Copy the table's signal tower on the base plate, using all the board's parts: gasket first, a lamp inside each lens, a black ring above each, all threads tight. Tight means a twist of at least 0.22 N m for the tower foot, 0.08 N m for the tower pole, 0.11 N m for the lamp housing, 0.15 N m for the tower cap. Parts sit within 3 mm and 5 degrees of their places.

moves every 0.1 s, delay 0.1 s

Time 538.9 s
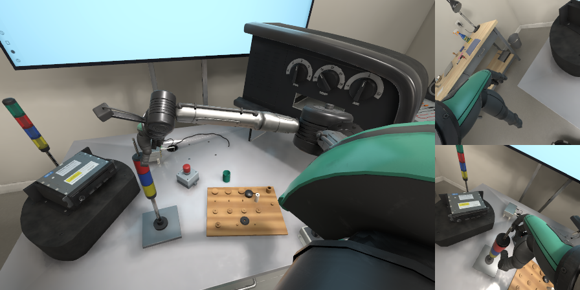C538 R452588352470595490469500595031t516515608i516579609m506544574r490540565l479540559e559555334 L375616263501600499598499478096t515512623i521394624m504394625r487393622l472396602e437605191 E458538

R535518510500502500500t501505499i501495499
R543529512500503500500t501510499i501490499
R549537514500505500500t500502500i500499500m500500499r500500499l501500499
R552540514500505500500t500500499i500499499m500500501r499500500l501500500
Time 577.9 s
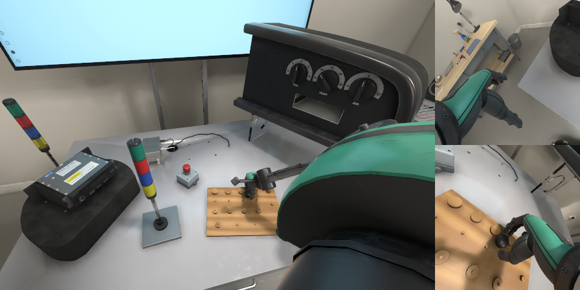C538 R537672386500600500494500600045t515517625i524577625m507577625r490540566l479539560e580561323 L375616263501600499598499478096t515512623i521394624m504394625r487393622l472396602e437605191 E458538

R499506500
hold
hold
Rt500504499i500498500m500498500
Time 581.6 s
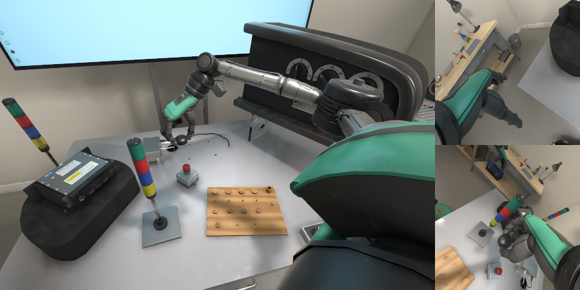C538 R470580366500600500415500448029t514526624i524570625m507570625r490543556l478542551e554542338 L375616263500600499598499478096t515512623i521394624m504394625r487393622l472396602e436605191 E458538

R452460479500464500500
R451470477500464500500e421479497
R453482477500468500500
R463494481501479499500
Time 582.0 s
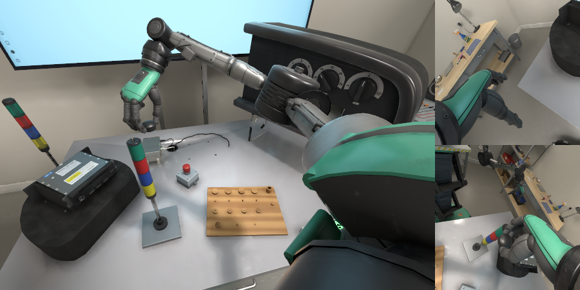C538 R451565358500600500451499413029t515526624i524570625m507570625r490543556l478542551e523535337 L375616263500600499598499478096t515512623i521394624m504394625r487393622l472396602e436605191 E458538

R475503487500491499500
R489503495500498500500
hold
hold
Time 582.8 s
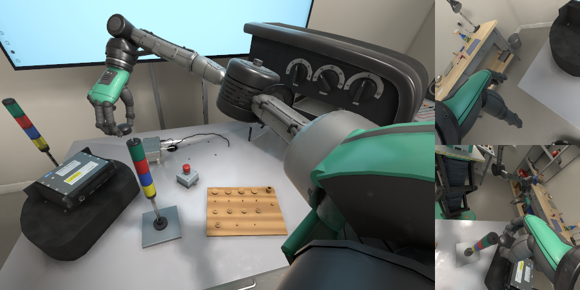C538 R442565353500600500463500407029t515526624i524570625m507570625r490543556l478542551e515534334 L375616263501600499598499478096t515512623i521394624m504394625r487393622l472396602e436605191 E458538

R517505493
R512507496
R505507498
R500507499
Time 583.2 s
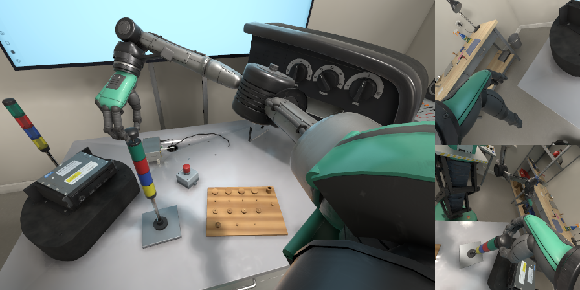C538 R447568351500600500463500407029t515526624i524570625m507570625r490543556l478542551e523538337 L375616263501600499598499478096t515512623i521394624m504394625r487393622l472396602e436605191 E458538

R498506500
R499506500
hold
hold
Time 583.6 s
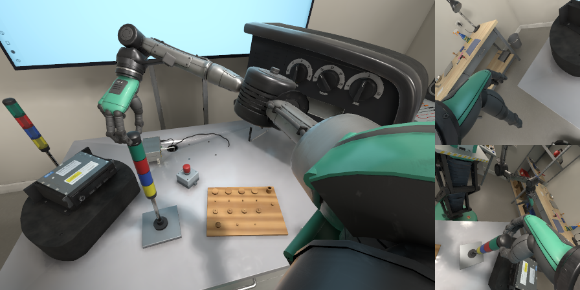C538 R447570351500600500463500407029t515526624i524570625m506570625r490543556l478542551e524539337 L375616263501600499598499478096t515512623i521394624m504394625r487393622l472396602e437605191 E458538

R501500500
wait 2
R501501500
R501502500
hold
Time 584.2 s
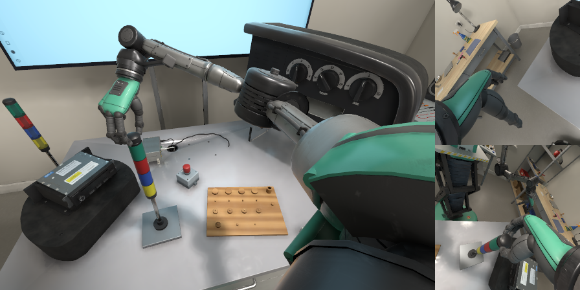C538 R447570351500600500463500407029t515526624i524570625m506570625r490543556l478542551e524539337 L375616263501600499598499478096t515512623i521394624m504394625r487393622l472396602e437605191 E458538

hold
R501502501500522500500
R502502501501545499500t500512498m500495499e550504507
R504502501500557499500
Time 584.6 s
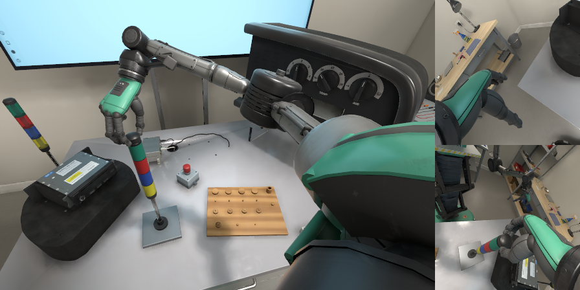C538 R447571351501600500438501422029t515526624i524570625m506570625r490543556l478542551e533540339 L375616263501600499598499478096t515512623i521394624m504394625r487393622l472396602e437605191 E458538

R504502500500558500500
R502502499500557501500
R501503499500556500500e537490497
R501503499500555500500
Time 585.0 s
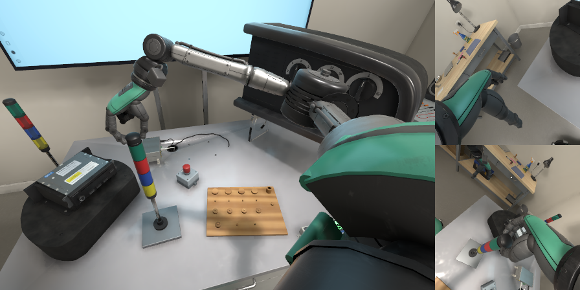C538 R448570350501600500401501489029t513526624i524571625m507571625r490543556l478542551e551538339 L375616263501600499598499478096t515512623i521394624m504394625r487393622l472396602e436605191 E458538

R502503499500555500500t503511497i499492498
R502502499501556500500
R501503499501557499500
R500503498500558499500
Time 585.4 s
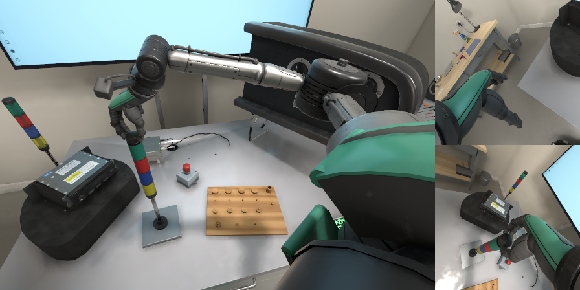C538 R448570350500600499421500562029t515527624i524571625m507571625r490543556l478542551e552535339 L375615263501600499598499478096t515512623i521394624m504394625r487393622l472396602e436605191 E458538

R500502498500559499500
R499500499501560499500e450495501
R499498499501560498500e445490497 Le502498499
R500497499501543498500
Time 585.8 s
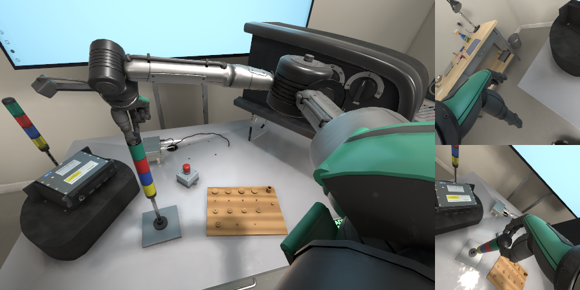C538 R447570349499600499492501600029t515526624i524571625m507570625r490543556l478542551e534533339 L375616263501600499598499478096t515512623i521394624m504394625r487393622l472396602e437605191 E458538

R501498499501520499500
hold
hold
R501498499
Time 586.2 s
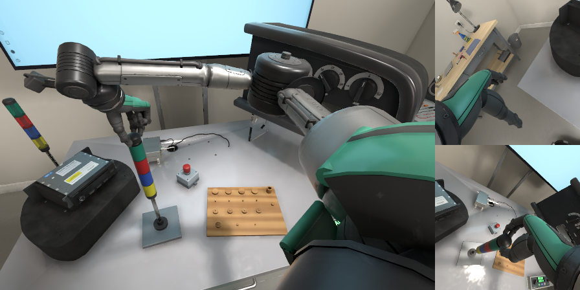C538 R448570349500600500509500600029t516526624i524571625m507570625r490543556l478542551e529532338 L375616263501600499598499478096t515512623i521394624m504394625r487393622l472396602e437605191 E458538

hold
Rt500510498i499493499m499495499
Rt500504499i500497499m500498499
Rt500499500i500501500m501500500
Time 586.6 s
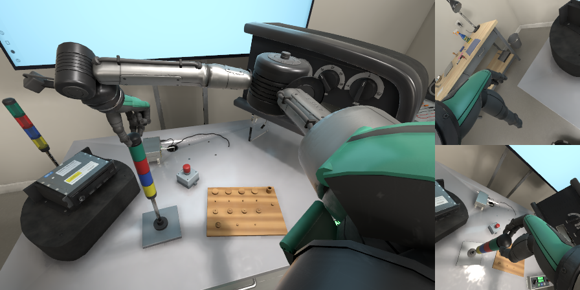C538 R447570349500600500509500600030t516526624i525571625m506571625r490543556l478542551e529532338 L375616263501600499598499478096t515512623i521394624m504394625r487393622l472396602e437605191 E458538

Rt500499500m500501500
Rt500498500i500502500m500502500
Rt500498500i500502500m500502500
Rt500497500i500503500m500503500
hold
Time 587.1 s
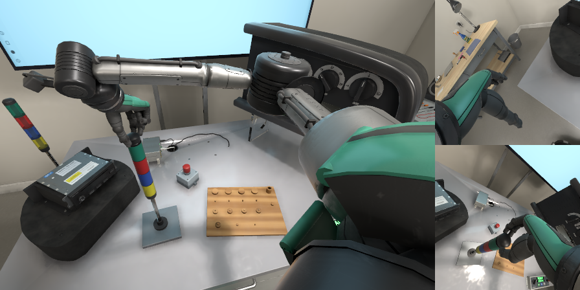C538 R447570349500600500509500600036t516523624i525574625m507573625r490543556l478542551e529532338 L375616263501600499598499478096t515512623i521394624m504394625r487393622l472396602e437605191 E458538

Rt500498500
Rt500498500i499499500r500499502l500499504
R500500500500499500500t500498500r500498506l500499503
R500500500500481500500r500499504l501498506e518496503
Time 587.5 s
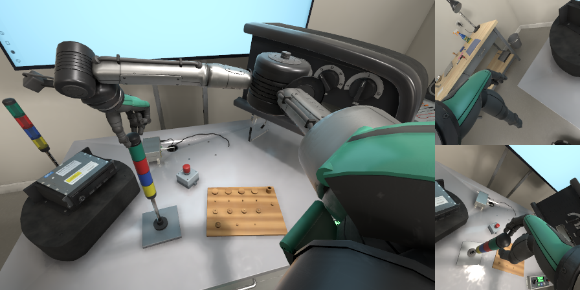C538 R447570349500600500509500600040t516520624i524575625m507575625r490542558l478541554e529532338 L375616263501600499598499478096t515512623i521394624m504394625r487393622l472396602e437605191 E458538

R501500500499458500500r500498506l501499504
R503500501499443500500r500499505l500500503
R504500501499439501500r500499503l500500502
R503500501500439501500r500500502e545505497
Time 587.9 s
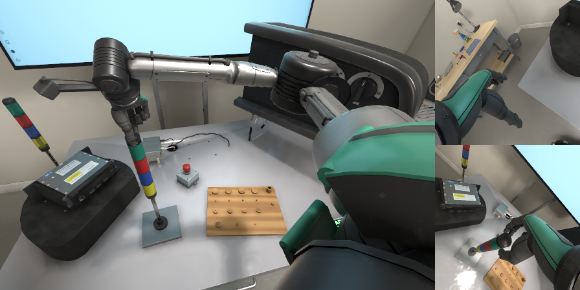C538 R448570349501600499444501583040t515520624i524575625m507575625r490540565l478540558e546533339 L375616263501600499598499478096t515512623i521394624m504394625r487393622l472396602e436605191 E458538

R501501501500440501500
R499500501500442502500
R499500501499445502500
R500500501499446501500
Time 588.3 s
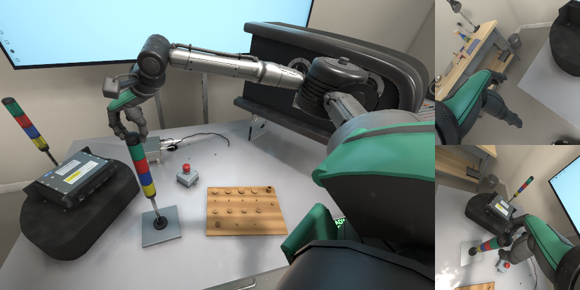C538 R448570350501600500401501517041t515520624i524575625m507575625r490540566l478539559e554535338 L375615263501600499598499478096t515512623i521394624m504394625r487393622l472396602e437605191 E458538

R500500502499445501500
R499501502499444501500
R499501501499442501500e453503503
R498501500499439500500t500503500m500496500
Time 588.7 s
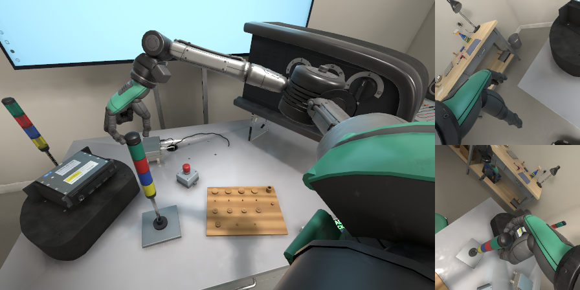C538 R448571351501600500418501442041t515520624i524575625m507575625r490540566l478539559e542539339 L375616263501600499598499478096t515512623i521394624m504394625r487393622l472396602e436605191 E458538

R498500500500438500500t500504500m500499500
R498501500500445500500t499504500
R499500500500467500500t499503500
Rt500503500
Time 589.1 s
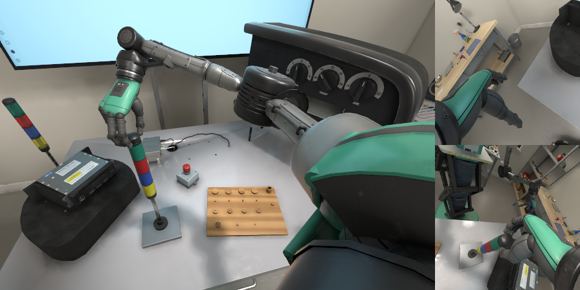C538 R447571351499600499476499403036t515524624i524575625m506574625r490540566l478539559e520537336 L375616263501600499598499478096t515512623i521394624m504394625r487393622l472396602e437605191 E458538

Rt500503500
R502500500t500503500
Rt500501500i500499500m500498500
R500500500500507500500t501505499i500496500m500496499r500500499l501500499
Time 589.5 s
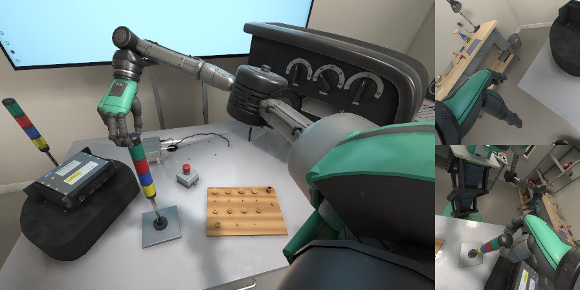C538 R447571351500600500477500403034t514526624i524575625m506574626r490540566l478539559e519537336 L375616263501600499598499478096t515512623i521394624m504394625r487393622l472396602e436605191 E458538

R500500500500527499500t501509498i500495499m500494498r500500497l501500497e531501507
R502500500500546499500t501506499i500497500m500497499
R504499499500556500500t501507498i500498499m500497499r500500497l501500497
R504500499500558501500t501508498i499497499m499496499r500500497
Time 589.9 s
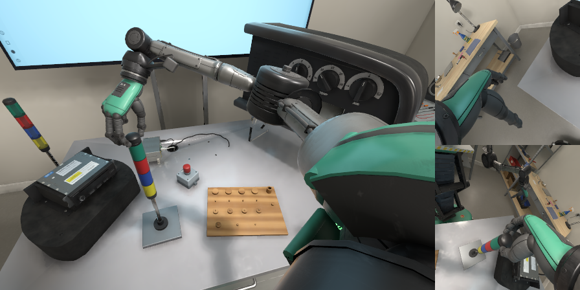C538 R448571351501600500431501427031t515527624i524573625m507573625r490540562l479539556e536539339 L375616263501600499598499478096t515512623i521394624m504394625r487393622l472396602e437605191 E458538

R502500499500558501500t501509498i499496499m499495499l500500498e553496499
R501499499501558501500t502510498i499495500m500494499r500500497l500500498
R501499498501557500500t502510497i500494499m500493498l500500498
R501500498500556500500r500501497l500501498
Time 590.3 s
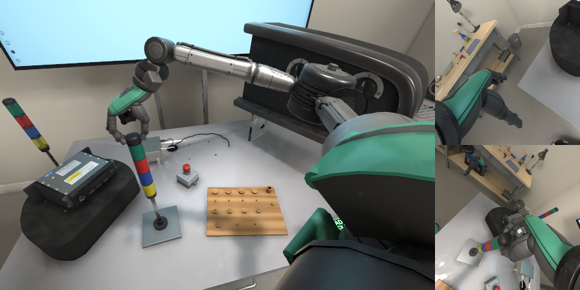C538 R448571350501600500400501499030t515528624i524573625m506573625r490540559l479540553e553536339 L375616263501600499598499478096t515512623i521394624m504394625r487393622l472396602e437605191 E458538

R500500499500555501500t501511497i499492499m500492498
R500500500501556500500l500501499
R500499499501557500500r499501499l500501499e476491503
R500500499501558499500
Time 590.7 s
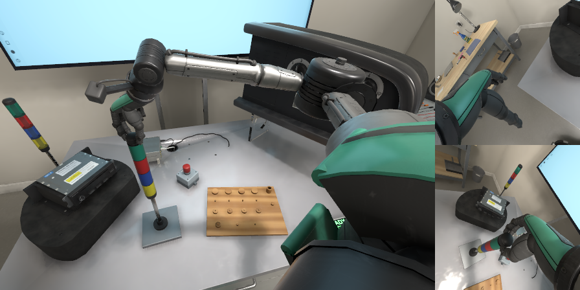C538 R448572350500600499428501570030t515528624i524573625m507573625r490541557l478541552e551534339 L375616263501600499598499478096t515512623i521394624m504394625r487393622l472396602e437605191 E458538

R500499500501558499500
R500500500501554499500t500509498i499495499m499495499r500501499e452494500
R500499500501535499500t500503500i500498500m500499500r501500500 Le498503501
R501499501501515499500t499500500i500501500m500501500r500499500
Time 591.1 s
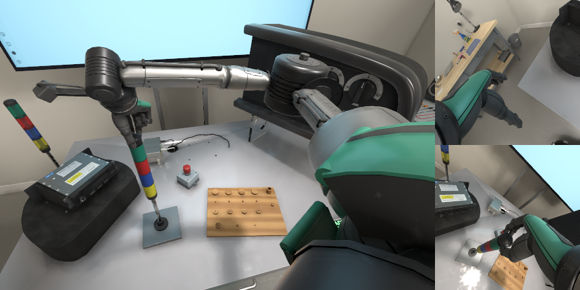C538 R448572350499600500490500599031t516527624i524573626m506572625r490542556l478541551e535532339 L375617263501600499598499478096t515512623i521394624m504394625r487393622l472396602e437605191 E458538

Rt500499500i500502500m500502500
Ri500503500m500503500
Rt500498500i500503500m500503500
Ri500501500m500501500r500501500
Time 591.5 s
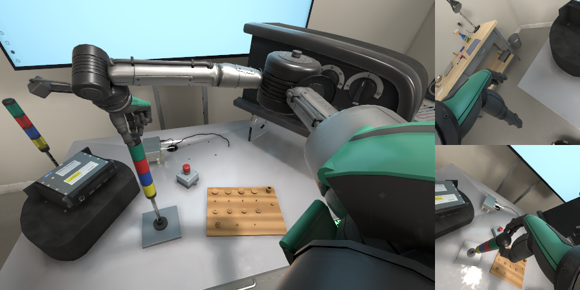C538 R448571350500600500493500600036t516525624i524576626m507575625r490541557l478541551e533532339 L375616263500600499598499478096t515512623i521394624m504394625r487393622l472396602e436605191 E458538

R499500499m500499500
Rt500498500i500499500r500500501l500499501
Rt500496500r500499502l500499504
Rr500499506l500499503
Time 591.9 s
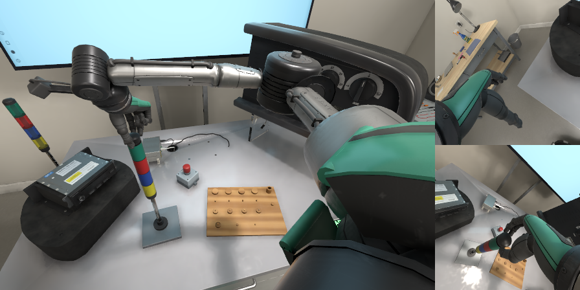C538 R448571350500600500493500600038t516522624i524576626m507574625r490541558l478540553e534532339 L375616263501600499598499478096t515512623i521394624m504394625r487393622l472396602e437605191 E458538

Rt500497500r500499504l501499505
Rl501499504
R500500500500496500500r500500502l501499504
R500500500500477500500r500500502l500500502e522498502
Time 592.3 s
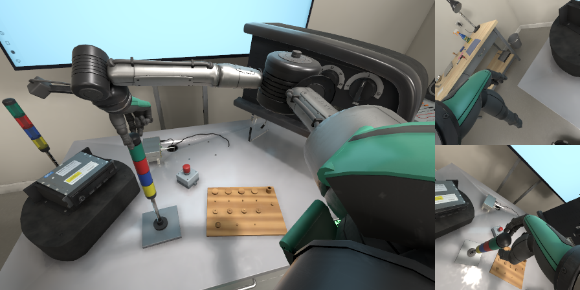C538 R448571350500600500491500600040t515520624i524575626m507574625r490540562l479539558e534532339 L375616263501600499598499478096t515512623i521394624m504394625r487393622l472396602e437605191 E458538

R501500501499456500500r500500502
R502499501499444501500r500500502l500500501
R502499501499442501500
R502499500500443501500r500500502e534505496
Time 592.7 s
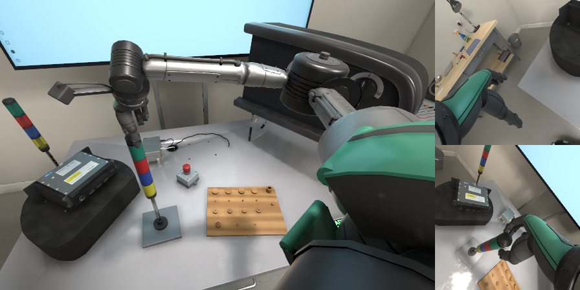C538 R448571350501600500430501571040t515520624i524576626m507574625r490540565l479539560e549533339 L375616263501600499598499478096t515512623i521394624m504394625r487393622l472396602e436605191 E458538

R500500501500444501500i500499500
R499499501499445502500
R499500501499446502500
R499499501499445501500
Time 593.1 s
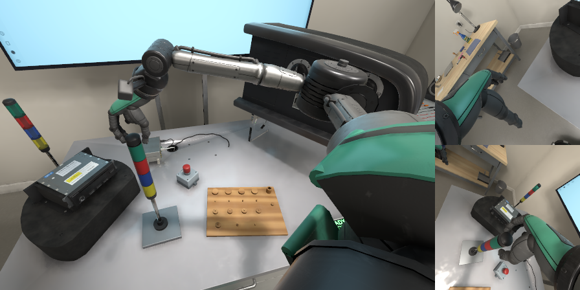C538 R448572350501600501400501502040t515520624i524575626m507575625r490540566l479539560e554536338 L375616263501600499598499478096t515512623i521394624m504394625r487393622l472396602e437605191 E458538

R499500501499443501500
R498500501499442501500e456505503
R498500501499441501500t500501500i500498500
R498499500500441500500t500504500i500494500
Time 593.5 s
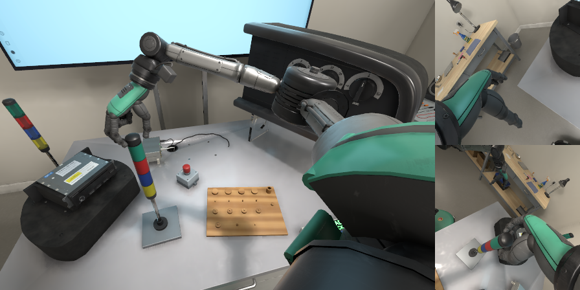C538 R448572351500600500429500429040t515520624i524575626m507575625r490540566l479539560e537539339 L375616263501600499598499478096t515512623i521394624m504394625r487393622l472396602e436605191 E458538

R498500499500442500500
R498499499500458500500t500504500i500498499
R499499500500480499500t499503500
Rt499503500i500501500
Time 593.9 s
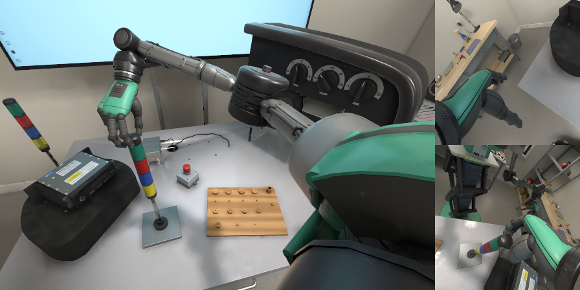C538 R447571351500600499480499402034t516524624i524571625m507575625r490540566l479539560e519537336 L375616263501600499598499478096t515512623i521394624m504394625r487393622l472396602e437605191 E458538

Rt500499500
Rt500503500i499497500m500497500r500501499l500500499
R500500500500501500500t500505499i499496499m500496499r500500497l501500497
R500500500501516500500t500506499i499496499e520500506
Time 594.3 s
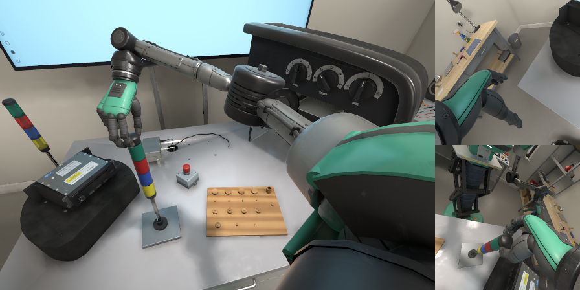C538 R447571351500600500480500402032t515525624i524571625m507573625r490540565l479539559e518537336 L375616263501600499598499478096t515512623i521394624m504394625r487393622l472396602e436605191 E458538

R501500500501538500500t500507498i500496499m500496499r500500497l501500497
R503500500500554500500t501508498i500495499r500500497
R504500500500559500500t501509498i499494499m499496499r500500497l500500498e563501506
R502499500500559501500t501510498m499495499r500500497l500500498
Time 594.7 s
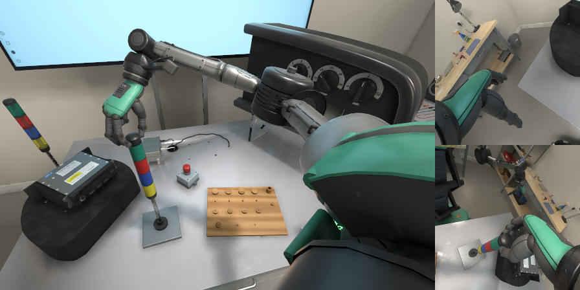C538 R448572351501600501425501434030t515527624i524570625m506572625r490540561l479539555e538538339 L375616263501600499598499478096t515512623i521394624m504394625r487393622l472396602e436605191 E458538

R501500499500559501500t501511498i499493499m500494499r500500497l500501498
R501500499500557501500t501511497i499492498m500493498r500501497l500501498
R501500499500555501500l500501498
R501500499500554500500l500501498
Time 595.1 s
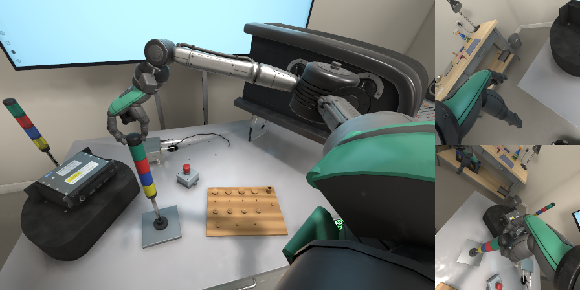C538 R448572350501600500400501507029t515527624i524570625m506572625r490540558l479540553e554536339 L375616263501600499598499478096t515512623i521394624m504394625r487393622l472396602e437605191 E458538

R501500499501555500500r499501499e500490500
R500500499501556500500
R500500500501557500500
R500500500501558499500r500501499l500501499e460493504
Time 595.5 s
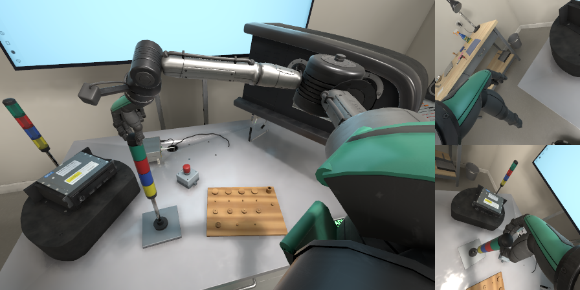C538 R448572350500600499434500575029t515527624i524570625m506572625r490541557l478541551e550533339 L375616263501600499598499478096t515512623i521394624m504394625r487393622l472396602e437605191 E458538

R500500500501559499500
R499499500501549499500t500507498i499496499m500497499e456493498
R500499500501527499500t500501500i500499500m500500501r500499501l500499501
Rt500499500i500501500m500501500
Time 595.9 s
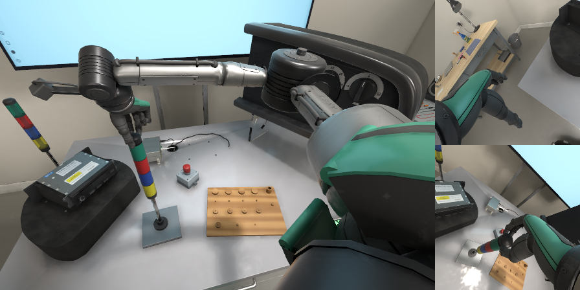C538 R447572350500600500492500600030t515526624i524570625m506572625r490542556l478542551e534530339 L375616263501600499598499478096t515512623i521394624m504394625r487393622l472396602e437605191 E458538

R503499500500501500500t500499500i500502500m500502500
Rt500499500i500503500m500503500
Rt500498500i500503500m500503500
Rm500501500
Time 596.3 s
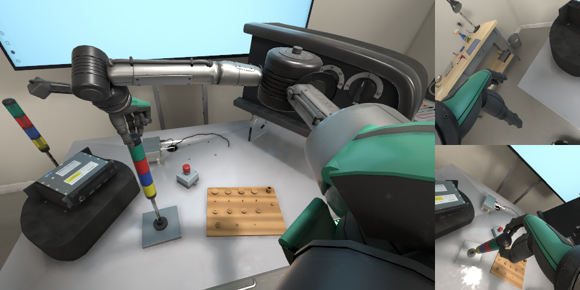C538 R448572350500600500493500600036t516524624i524574625m506575625r490541557l478541552e533530339 L375616263501600499598499478096t515512623i521394624m504394625r487393622l472396602e436605191 E458538

Rt500498500m500499500
Rt500497500i500499500m500499500r500500503l501498502
Rt500497500i499500500l501498506
Rt500497500l501499505
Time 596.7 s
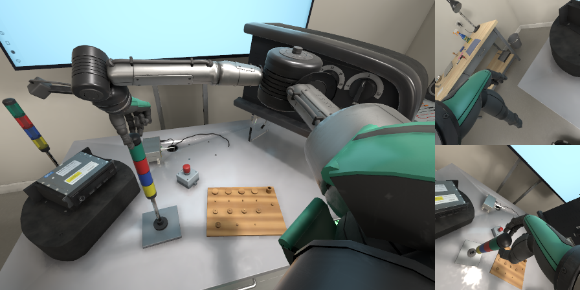C538 R448572350500600500493500600039t515521624i524574625m506574625r490541560l478539554e534530339 L375616263501600499598499478096t515512623i521394624m504394625r487393622l472396602e437605191 E458538

R500500500r500500505
Rl500500502
R500500500500489500500r500500504
R500500500499468500500l500500502
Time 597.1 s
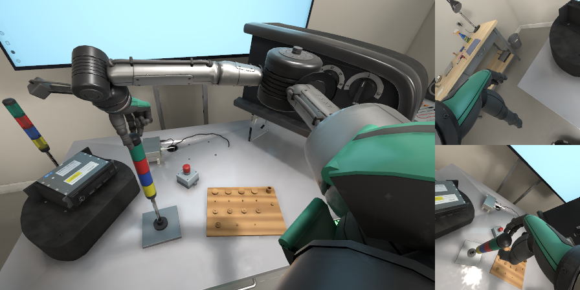C538 R448572350500600500488500599040t515519624i523575625m506574625r490540564l478539558e535531339 L375616263501600499598499478096t515512623i521394624m504394625r487393622l472396602e437605191 E458538

R502500500499451500500r500500502
R503500501500443501500e546504499
R502499501500442501500
R501499501499443501500
